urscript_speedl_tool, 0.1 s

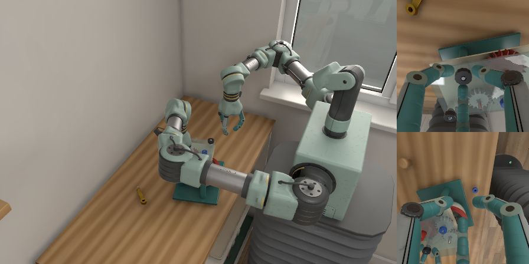R 124 954 1158, 0 100 0, 57 0 -82, 36, tips 0 -26 146, 22 13 146, -23 13 147. L -70 1004 1024, 0 100 0, -15 0 99, 32, tips 0 24 146, 21 -12 146, -21 -12 147. Base. Camera 2039, 0 64 77, 100 0 0

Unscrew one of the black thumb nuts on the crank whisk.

speedl(in_tool([0.000, 0.000, 0.000, 0.00, 0.00, 0.00]), a=5) # right
rq_move(191) # right
set_thumb([0.000, 0.000, 0.000]) # right
set_index([0.000, 0.000, 0.000]) # right
set_middle([0.000, 0.000, 0.000]) # right
speedl(in_tool([-0.005, 0.000, -0.002, 0.00, 0.01, 2.22]), a=5) # left
rq_move(198) # left
set_thumb([0.000, 0.000, 0.000]) # left
set_index([0.000, 0.000, 0.000]) # left
set_middle([0.000, 0.000, 0.000]) # left
set_base([0.000, 0.000, 0.00])
